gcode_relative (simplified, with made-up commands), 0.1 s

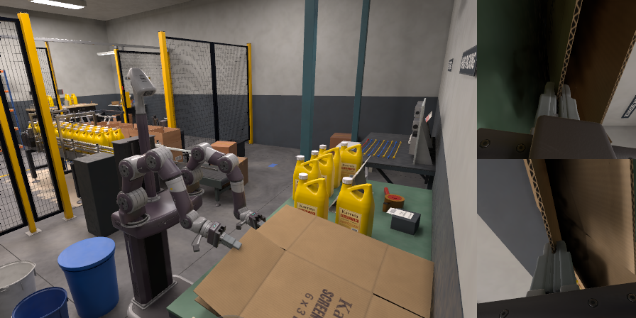R 580 -104 176, 92 18 -34, -38 22 -90, 3. L 575 167 100, 95 -30 -5, -3 -26 97, 7. Base. Camera 1136 -857 806, -56 78 -29, 82 57 -3

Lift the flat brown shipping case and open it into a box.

T1 G91 G1 X0.0 Y0.0 Z0.0 A0.0 B0.0 C0.0 S0.0
T2 G91 G1 X-0.4 Y-0.9 Z1.2 A0.0 B0.0 C0.0 S0.3
